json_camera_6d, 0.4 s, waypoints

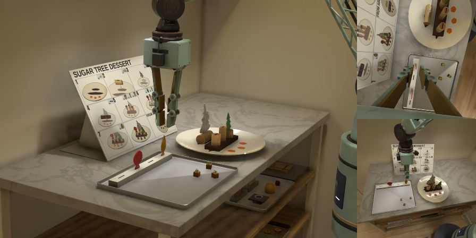R -38 -3 1805, -2 96 27, 88 15 -45, 22. Base. Camera 608, 4 -96 -26
{"arm": {"position": [-0.038, -0.003, 1.805], "rotation": [0.478, -0.225, 0.849, 0.878, 0.150, -0.455], "gripper": 0.022}, "base": [0.000, 0.000, 0.000]}

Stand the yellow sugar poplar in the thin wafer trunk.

{"arm": {"position": [-0.044, 0.017, 1.806], "rotation": [0.478, -0.210, 0.853, 0.878, 0.161, -0.452], "gripper": 0.022}, "base": [0.000, 0.000, 0.000]}
